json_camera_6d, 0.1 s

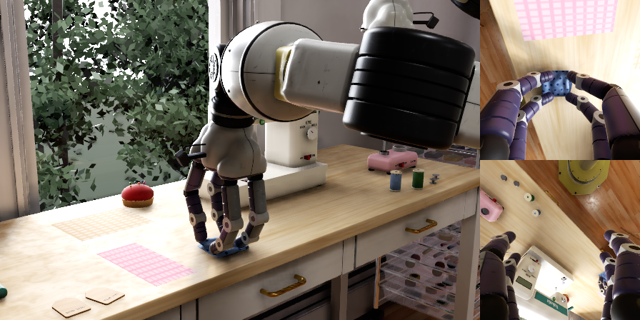R 342 -143 1449, 0 97 23, -3 23 -97, 202, tips 29 -117 235, 29 116 235, -29 116 235, -29 -116 235. L -37 148 1207, -9 93 37, -58 -35 73, 28, tips 29 27 235, 29 -27 234, -29 -28 234, -29 26 234. Camera 1209, 0 -97 -23
{"right": {"position": [0.342, -0.143, 1.449], "rotation": [1.000, 0.006, -0.031, -0.032, 0.231, -0.973], "gripper": 0.202, "thumb": [0.029, -0.117, 0.235], "index": [0.029, 0.116, 0.235], "middle": [-0.029, 0.116, 0.235], "ring": [-0.029, -0.116, 0.235]}, "left": {"position": [-0.037, 0.148, 1.207], "rotation": [-0.807, 0.144, -0.573, -0.583, -0.349, 0.734], "gripper": 0.028, "thumb": [0.029, 0.027, 0.235], "index": [0.029, -0.027, 0.234], "middle": [-0.029, -0.028, 0.234], "ring": [-0.029, 0.026, 0.234]}}

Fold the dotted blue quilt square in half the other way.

{"right": {"position": [0.342, -0.143, 1.449], "rotation": [1.000, 0.007, -0.030, -0.031, 0.229, -0.973], "gripper": 0.202, "thumb": [0.029, -0.117, 0.235], "index": [0.029, 0.116, 0.235], "middle": [-0.029, 0.116, 0.235], "ring": [-0.029, -0.116, 0.235]}, "left": {"position": [-0.039, 0.150, 1.211], "rotation": [-0.807, 0.135, -0.576, -0.590, -0.251, 0.768], "gripper": 0.033, "thumb": [0.029, 0.028, 0.235], "index": [0.029, -0.032, 0.235], "middle": [-0.029, -0.032, 0.234], "ring": [-0.029, 0.027, 0.234]}}
